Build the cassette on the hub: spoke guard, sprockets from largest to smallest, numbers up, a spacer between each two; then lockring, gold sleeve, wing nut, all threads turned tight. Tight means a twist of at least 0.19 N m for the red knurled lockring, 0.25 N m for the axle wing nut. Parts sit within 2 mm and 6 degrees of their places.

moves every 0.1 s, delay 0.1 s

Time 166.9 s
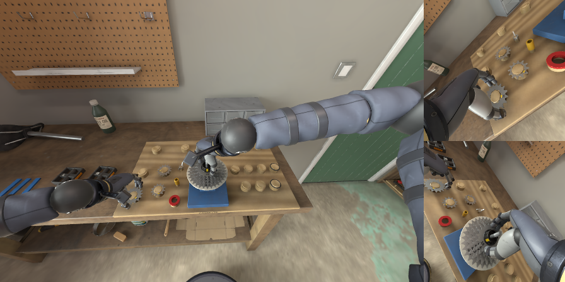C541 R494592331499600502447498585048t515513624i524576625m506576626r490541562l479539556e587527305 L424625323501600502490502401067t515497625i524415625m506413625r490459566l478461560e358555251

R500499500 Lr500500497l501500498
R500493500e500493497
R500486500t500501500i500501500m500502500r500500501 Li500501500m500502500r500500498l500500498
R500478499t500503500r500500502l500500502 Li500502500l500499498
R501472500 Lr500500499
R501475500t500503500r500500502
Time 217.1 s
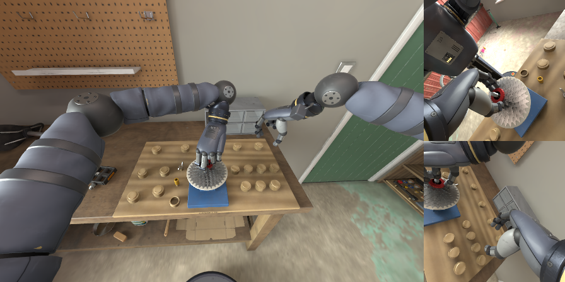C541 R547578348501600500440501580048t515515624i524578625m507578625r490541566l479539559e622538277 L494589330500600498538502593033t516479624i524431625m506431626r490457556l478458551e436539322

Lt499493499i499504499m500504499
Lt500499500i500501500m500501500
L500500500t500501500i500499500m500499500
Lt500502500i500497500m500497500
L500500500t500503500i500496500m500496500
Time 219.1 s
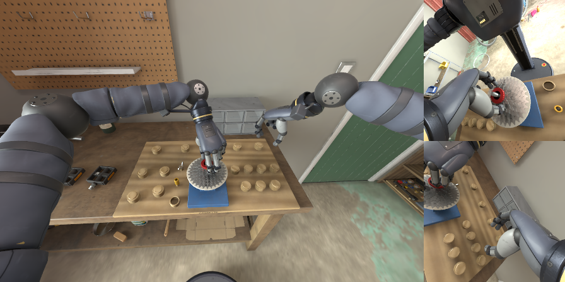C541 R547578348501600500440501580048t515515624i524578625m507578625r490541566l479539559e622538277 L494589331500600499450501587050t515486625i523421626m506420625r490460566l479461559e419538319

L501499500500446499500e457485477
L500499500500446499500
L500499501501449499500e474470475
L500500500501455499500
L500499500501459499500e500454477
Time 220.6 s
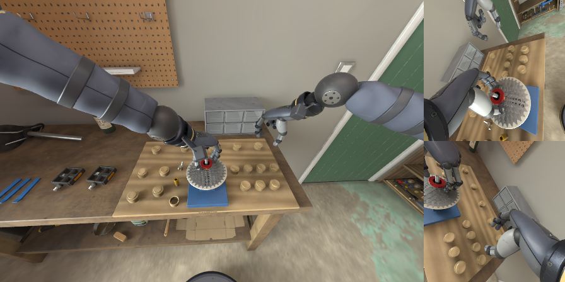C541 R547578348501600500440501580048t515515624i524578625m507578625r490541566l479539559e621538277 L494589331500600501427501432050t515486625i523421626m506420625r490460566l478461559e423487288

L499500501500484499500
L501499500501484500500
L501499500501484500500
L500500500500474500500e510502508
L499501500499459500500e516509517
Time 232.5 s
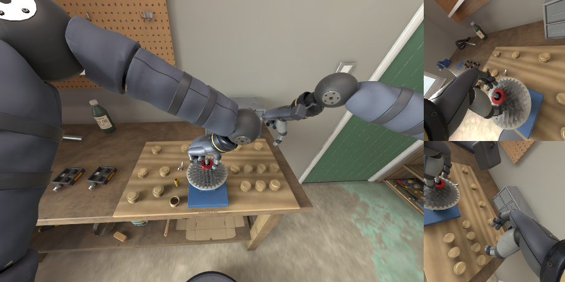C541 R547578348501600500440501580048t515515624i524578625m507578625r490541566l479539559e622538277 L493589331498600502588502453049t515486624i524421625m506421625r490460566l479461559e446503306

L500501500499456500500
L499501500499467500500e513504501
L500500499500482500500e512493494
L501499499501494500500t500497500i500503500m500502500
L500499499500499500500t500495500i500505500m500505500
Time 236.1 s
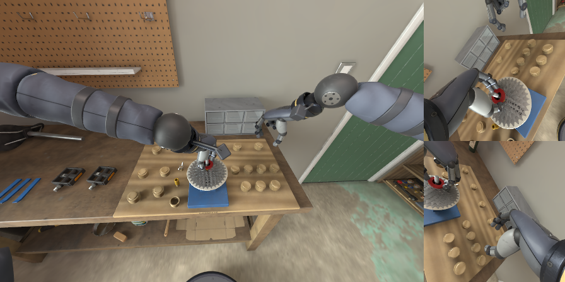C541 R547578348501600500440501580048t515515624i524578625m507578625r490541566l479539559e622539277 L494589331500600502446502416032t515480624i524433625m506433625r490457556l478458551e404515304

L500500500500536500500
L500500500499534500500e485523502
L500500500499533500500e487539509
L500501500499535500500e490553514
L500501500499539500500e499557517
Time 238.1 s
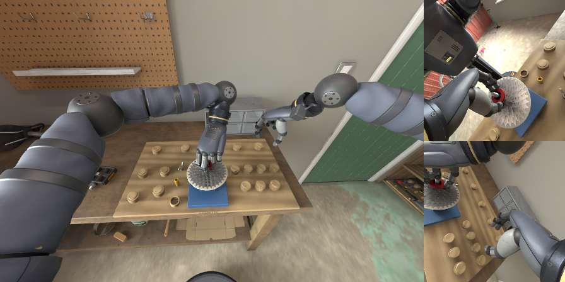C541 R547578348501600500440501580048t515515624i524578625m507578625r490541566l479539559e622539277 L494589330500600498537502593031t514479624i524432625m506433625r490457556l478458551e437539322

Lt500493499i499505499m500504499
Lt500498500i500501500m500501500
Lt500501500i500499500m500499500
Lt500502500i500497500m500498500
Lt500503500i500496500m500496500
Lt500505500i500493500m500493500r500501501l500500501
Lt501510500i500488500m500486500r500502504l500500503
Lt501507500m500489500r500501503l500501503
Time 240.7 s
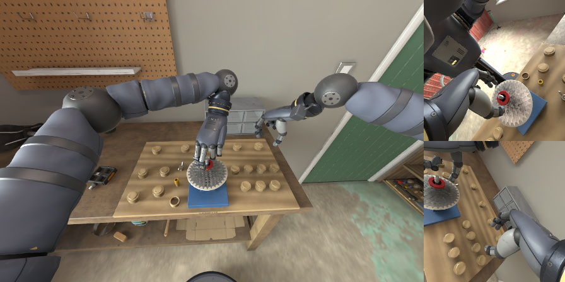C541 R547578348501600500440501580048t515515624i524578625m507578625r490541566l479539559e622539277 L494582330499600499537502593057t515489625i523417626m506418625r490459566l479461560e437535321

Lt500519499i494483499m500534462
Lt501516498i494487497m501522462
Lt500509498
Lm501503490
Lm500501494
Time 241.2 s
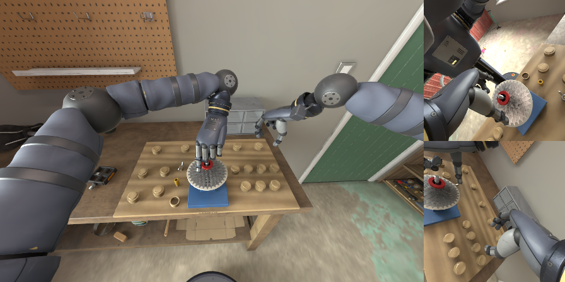C541 R547578348501600500440501580048t515515624i524578625m507578625r490541566l479539559e622539277 L494582330499600498537502593069t515511623i516397625m506456580r490459566l479461560e437536321

Lt500499500i499502500m500500496
L500500500500493500500t500491501i499510500e495496498
L500501500500483500500t500485501i499511500
L500501500500470500500t500485498i500508499
L499502500501458499500t500487492i500509488e466499495
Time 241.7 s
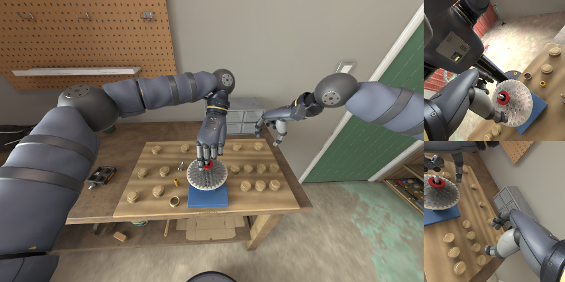C541 R547578348501600500440501580048t515515624i524578625m507578625r490541566l479539559e622538277 L494582331499600499526501597056t515504624i515408626m506457575r490459566l479461560e435535321

L498502500501452499500t501487484i501511483
L499501500500450499500t502488494i501508497m500500499e457497489
L500502500500450499500t499501499i500498500
L500502500500450499500t499500495i500501495e456491481
L499502499500451499500t499492495i501510494m500500499r500500499l500500499
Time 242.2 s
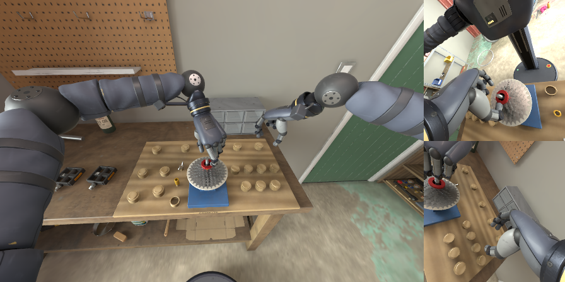C541 R547578348501600500440501580048t515515624i524578625m507578625r490541566l479539559e622538277 L494583331500600500443500582031t516484615i515419618m506456574r490459566l479461560e414534317

L499501499500451499500t500502498i500499499r500501500e465482476
L500502500501450499500t500499500i500501499m500500501l500499500
L500502500501450499500t500493499i501508496m500500498r500500498l500499499e483464473
L500501499500455499500t500500497i500499497m500500501r500499500l500500501
L501501499500461499500t500496498i500503499m500500499r500499499l500500499e511448474
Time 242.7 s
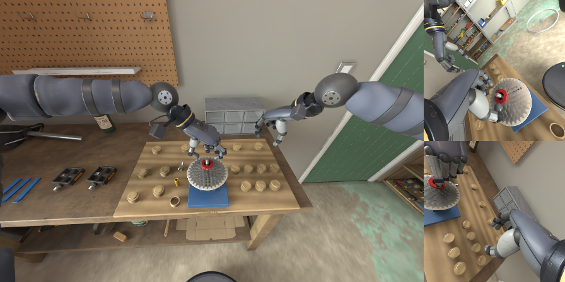C541 R547578348501600500440501580048t515515624i524578625m507578625r490541566l479539559e622539277 L494585331500600500400500503026t515482610i516425610m506456574r490460566l479460559e398522304

L501502499501465500500t500506498i499493499m500500502r500500501l500501501
L501501500501471500500m500500501
L501500499500478500500
L500500500500482500500
L499500501500483500500e546465475
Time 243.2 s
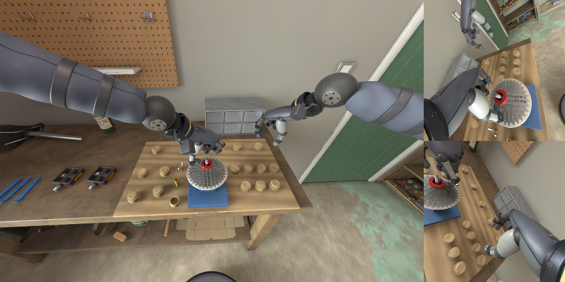C541 R547578348501600500440501580048t515515624i524578625m507578625r490541566l479539559e622538277 L494585331501600501416501446030t515485608i516421608m506457574r490460566l478461559e412494291

L499501500500483500500e535477481
L499501499500480500500e518491492
L500502500500472500500e500504506
L500501501500466500500e494513517
L500501501500461499500e498517525
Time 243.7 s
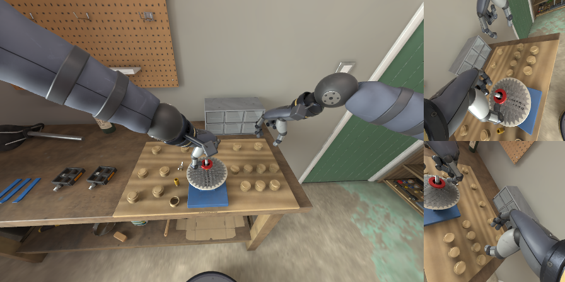C541 R547578348501600500440501580048t515515624i524578625m507578625r490541566l479539559e622538277 L494586331500600501442501418031t515485608i516421608m506457574r490460566l478461559e425485284

L500502501500455499500e512516527
L501503500500451500500e521520530
L502503500499450500500e522529535
L501503500499451500500e526528531
L499503500499451500500
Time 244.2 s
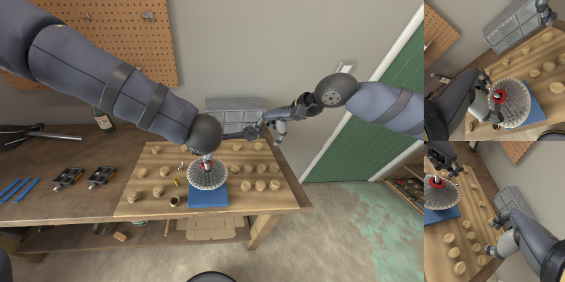C541 R547578348501600500440501580048t515515624i524578625m507578625r490541566l479539559e622538277 L494587331501600501522501403031t515485608i516421608m506457574r490460566l478461559e431496299

L499503499499450500500
L501503498499450500500
L502503499499451500500
L501503501500451500500e518522515
L499503501500456500500e508525517
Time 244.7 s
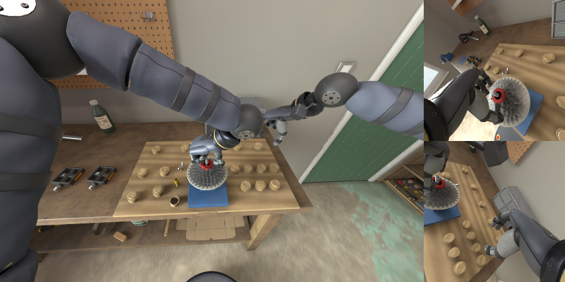C541 R547578348501600500440501580048t515515624i524578625m507578625r490541566l479539559e622538277 L494588331500600501592500460031t515485608i516421608m506457574r490460566l478461559e448503306

L498503500499467500500e509512507
L499505499499479500500t500498500i500502500e514496495
L501510499500491500500t501496500i501505499m500500498r500500498l501499498e513495495
L501510499t500499500i500502500m500500499r500500501l501500500e507499498
Lt501496499i501503499m500500498r500500499l500500499
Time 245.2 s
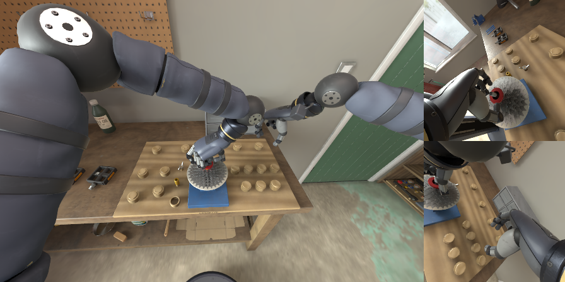C541 R547578348501600500440501580048t515515624i524578625m507578625r490541566l479539559e622538277 L494591331500600500599500512028t515484608i516423608m506457574r490460565l478461559e455508308

L499502502t501491497i501508497m500500498r500499498l500500498
Lt502482495i503516494m500500497r500500497
Lt502478492i503520491m500500497r500500497l501499497
L499500502500500500500i502514495m500500497r500500497
Lt503478491i502511497m500500497r500500497l501499498
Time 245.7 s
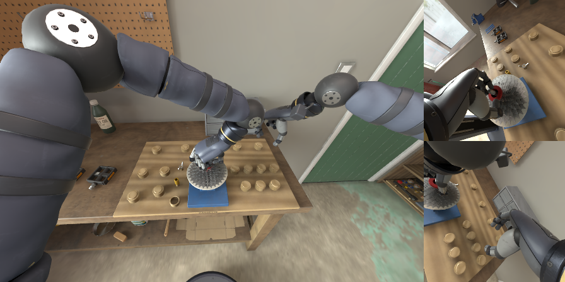C541 R547578348501600500440501580048t515515624i524578625m507578625r490541566l479539559e622538277 L495592331500600500599500512012t516475606i519439602m506456569r490460562l479461556e455508308

Li502512497m500500497r500500497l500500498
Lt503478489i502514495m500500497r500500497l500500498
Lt503477488m500500497l500500498
Lr500499498l500499498
Li503514493m500499498
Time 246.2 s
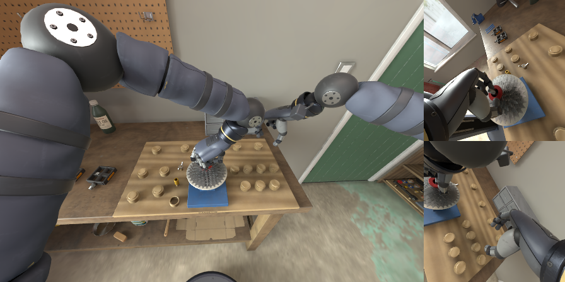C541 R547578348501600500440500580048t515515624i524578625m507578625r490541566l479539559e621538277 L495592331500600500599500512011t516473608i518438605m506456565r490460558l479460553e455508308

Lt503478487r499499499l500499499
Lr499499499l500499499
hold
Lr500499499
Lr500499499
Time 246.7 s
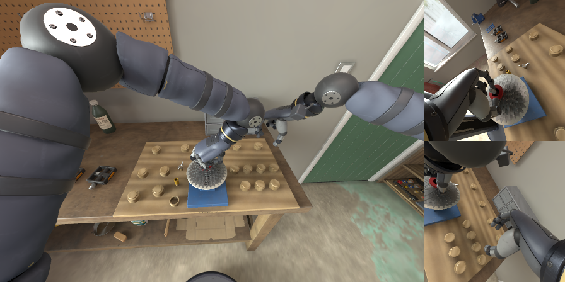C541 R547578348501600500440500580048t515515624i524578625m507578625r490541566l479539559e621539278 L495592331500600500599500512010t516472608i522439605m506455563r490458556l478458551e455508308

hold
Lt504479487
Lr500499500
Li500515492
hold
Li501515492
Lt506479487
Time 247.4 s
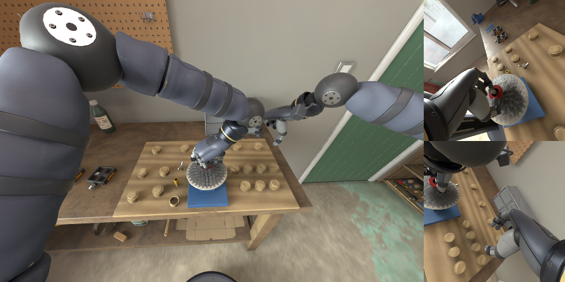C541 R547578348501600500440500580048t515515624i524578625m507578625r490541566l479539559e621538277 L495592331501600500599499512010t515472608i518438605m506455563r490457556l478458551e455508308

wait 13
Lt506479487
hold
hold
hold
hold
hold
hold
hold
hold
Lt507479487
hold
hold
hold
hold
hold
hold
hold
L495503503500511501500e492505505
L495503503500524501500e485508508
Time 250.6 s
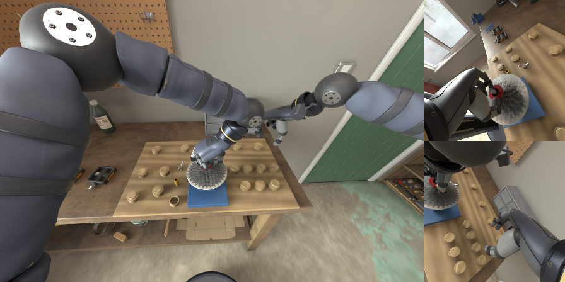C541 R547578348501600500440500580048t515515624i524578625m507578625r490541566l479539559e621539278 L495592331500600500599499510010t516472608i518438605m506455563r490457556l478458551e455508308

L495503503500538501500t505479487i503515491e481503505
R498501502500500500500 L495503504500549501500e476499502
L496503505500553501500
L497503506500554500500t500479488
L498503507500555500500i503515490e461495496
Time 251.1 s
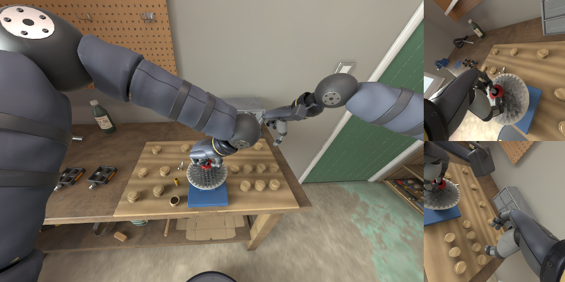C541 R547578348500600500440500580048t515515624i524578625m507578625r490541566l479539559e622539278 L494592331500600500576500435010t521472608i519438606m506455563r490457556l478458551e444508311

R499501503 L498503507500555501500e456498494
L499503506501555501500e450504494
L499503506501555500500e445511493
L498503505500555500500t497479488e444515491
L496501501500554500500t499487493i501509499e448517489
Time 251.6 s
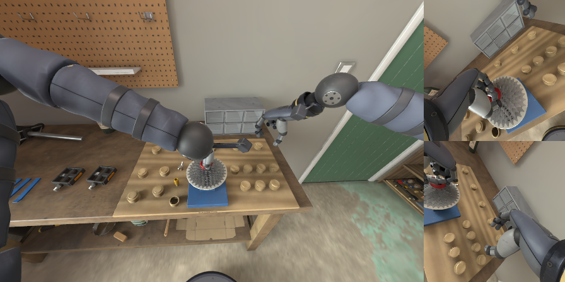C541 R547578348500600500440500580048t515515624i524578625m507578625r490541566l479539559e621539277 L494593331500600499485499401000t521459601i520447600m506455563r490457556l478458551e420508307

L496499500501547500500t499488495e459515489
L496500501501540500500t499488495e470513491
L496501502500537500500t499487492i501512494e477512493
L497501503500533499500t499485490i502514492e483513497
L498500504501527498500t496500503i498496504m500501512r500503510l501503509
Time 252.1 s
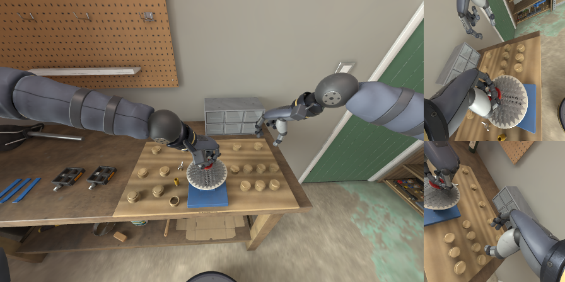C541 R547578348500600500440500580048t515515624i524578625m507578625r490541566l479539559e622539277 L494592331499600500418499442000t521457603i520447604m506455563r490457556l478458551e401515303

L497500504501516499500t497498500i499502501m500501511r500503509l501503508
L497501504t499490494i502510496m500501506r500501505l500501504
Lt500482486i504519487m500499499r500500497l500499498
Lm500500497r500500497
Li504518487m500500498r500500498
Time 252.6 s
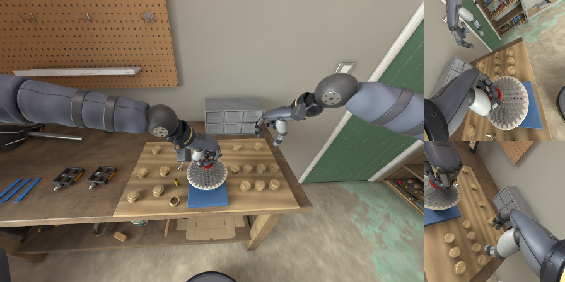C541 R547578348500600500440500580048t515515624i524578625m507578625r490541566l479539559e622539277 L495592331500600501409500459000t521457605i519446607m506456568r490459562l478460556e398519304

Lt499491495i502509493m500501501r500500501l501500500
Lt497510502i499491500m500500505r500500502l500500502
Lt496525503i497477501m500500504r500501503
Lt495530502i496476502m500500504r500501503
Lt496524500m500500504r500500502l500500502
Lt494518499m500499505r500500502
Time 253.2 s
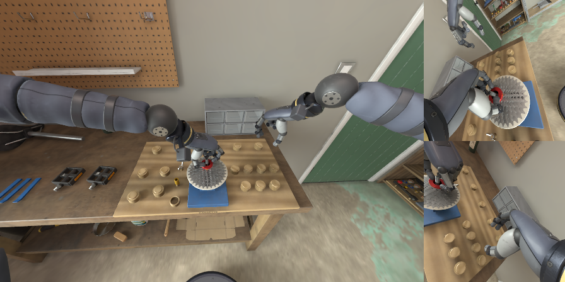C541 R547578348500600500440500580048t515515624i524578625m507578625r490541566l479539559e622539277 L494592331500600501409500459017t518475607i517427608m506457571r490460564l478460557e398519303

Lt497510499m500500503
Lt499500500m500499502r500500501
Lt502496499l501501501
hold
L500500500500496500500
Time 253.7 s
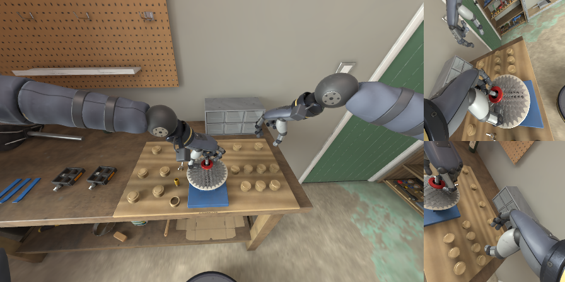C541 R547578348500600500440500580048t515515624i524578625m507578625r490541566l479539559e622539277 L494593331500600501409500459033t515488608i516421608m506456575r490460566l479461559e398520303

L500500500500491500500t500499500
L500499499500489500500e506488497
L500499499500489500500
L500500500500493500500
Lm500501499
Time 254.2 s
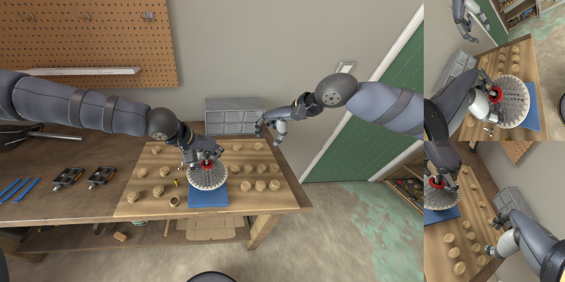C541 R547578348500600500440500580048t515515624i524578625m507578625r490541566l479539559e622539277 L494592331500600500416500446031t515485607i516421608m506456575r490460566l479461560e400516302

hold
Lt501497499i501504499
Lt501495499i501505499
hold
Lt501495499i501505500
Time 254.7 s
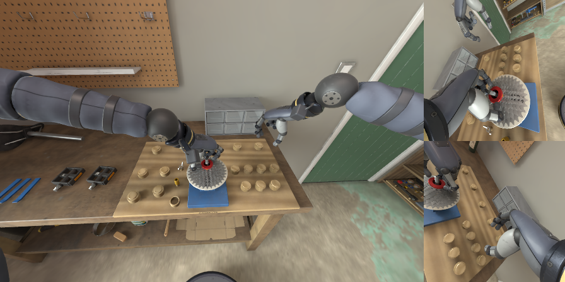C541 R547578348500600500440500580048t515515624i524578625m507578625r490541566l479539559e622539277 L494593331500600500417500444025t516482607i517425607m506457574r490460566l479461560e400515302

Li500505501
Lt500497500i500505500
Lt499503500i500505500
Lt500499500i501504499
Lt500493498i501508496m500500498r500499498l500500498
Lt501496499i501504498m500500497r500500497
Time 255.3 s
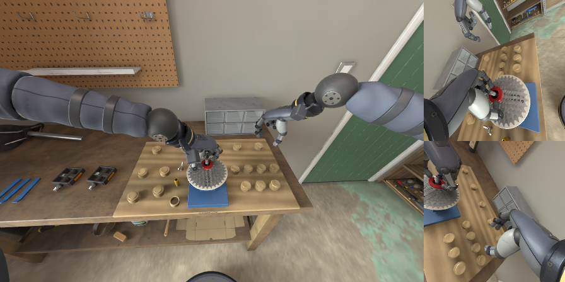C541 R547578348500600500440500580048t515515624i524578625m507578625r490541566l479539559e622539277 L494593331500600500417500444021t516480606i517431608m506457574r490460566l479461560e400515302

Lt500495499i501505498l500500498
Li501507498m500500497r500500497l500499498
Lt500495498i501508497m500500497
Ll500499498
Lt500494498i501509497r500499499
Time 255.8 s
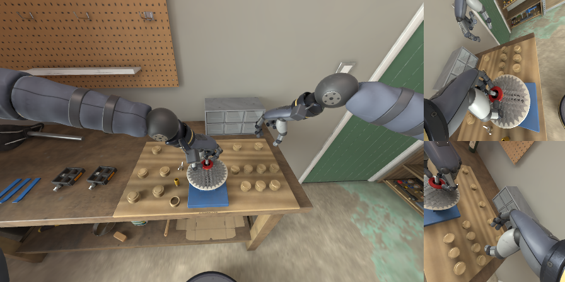C541 R547578348500600500440500580048t515515624i524578625m507578625r490541566l479539559e622539277 L494592331500600500417500444020t516479607i517430608m506456570r490460562l479460557e400515302

L500500500500501500500t500493497
L500500500500509500500i502510496m500500499
L501501500500519500500t500492497i502511496r499500499
L501501499500527500500t500491496i502511495m500499498r499499498l500500498e487531508
L501500499500531500500i502512495m500499498l500499498e486548513
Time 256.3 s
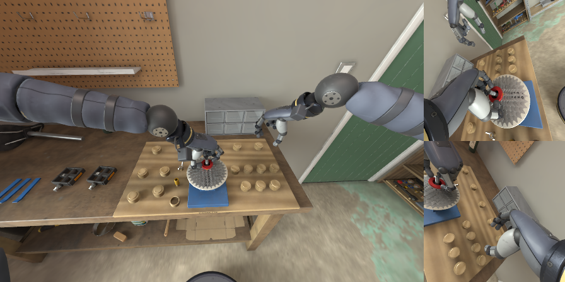C541 R547578348500600500440500580048t515515624i524578625m507578625r490541566l479539559e622539277 L494592331500600500408500461020t516478607i517430608m506456568r490459561l479460555e399518303

L500501500500535500500t501490496r500499498e491555515
L500501500500540500500t501489496i502513494m500500499
L500501499500541500500i502514494
L500501499500535500500t500488496
L500500500500525500500t500487495i503515493
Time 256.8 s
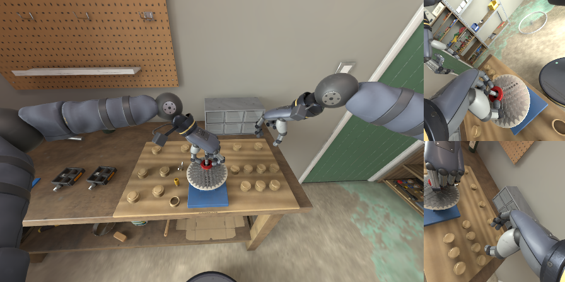C541 R547578348500600500440500580048t515515624i524578625m507578625r490541566l479539559e622539277 L494592331500600501404500528020t517478607i517430608m506456566r490458559l478459553e398541311

L499500500500513500500
hold
Lt501486494i503517492m500500499
Lt501485494r500500499l501500499
L499500500500502500500t501484494i503518492
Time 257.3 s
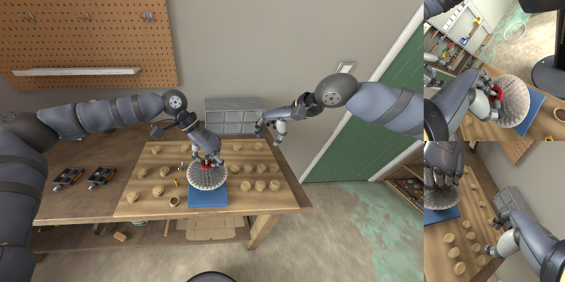C541 R547578348500600500440500580048t515515624i524578625m507578625r490541566l479539559e622539277 L494592331500600500410500544020t516478607i517430608m506456566r490458559l478459553e402544313

L499500500500508500500i503518491
L499500500500513500500t501483493i503519491
L499501500500515500500t501482493m500500499r500499499
L499500500500514501500t501484494i504518492m500499498l500499499
L499500500500508500500t501483493i504519491r500499498
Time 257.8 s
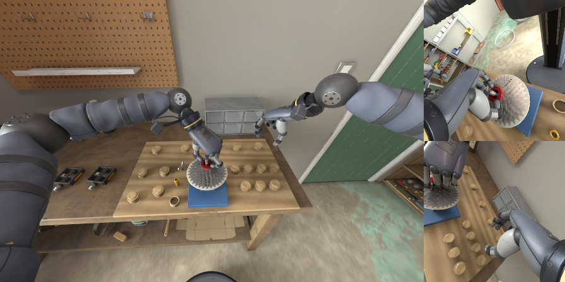C541 R547578348500600500440500580048t515515624i524578625m507578625r490541566l479539559e622539277 L494592331500600500420500561020t516478607i517430608m506456565r490458558l479459552e405546315

L499501500500503500500t501481492i504521489
Lt502480491
Lt502479491i502522488
L499501500500501500500e501496500
L499501501500507500500
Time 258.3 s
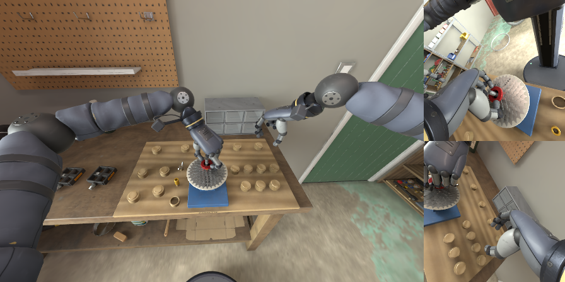C541 R547578348500600500440500580048t515515624i524578625m507578625r490541566l479539559e622539277 L494592331500600500424500565020t516478607i517430608m506455563r490457556l478458551e407547316

L499501501500513500500
L499501500500516500500
L499501500500515500500
hold
hold
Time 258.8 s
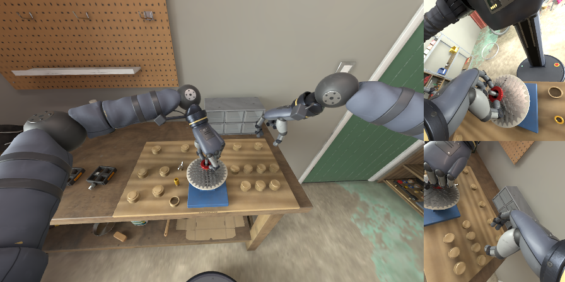C541 R547578348500600500440500580048t515515624i524578625m507578625r490541566l479539559e622538277 L494592331500600500441500581020t516478607i517430608m506455563r490457556l478458551e412547318

L499501501500507500500
L499501501500514500500
L499501501500516501500e515499505
L499501501500515501500
L499501501500510500500
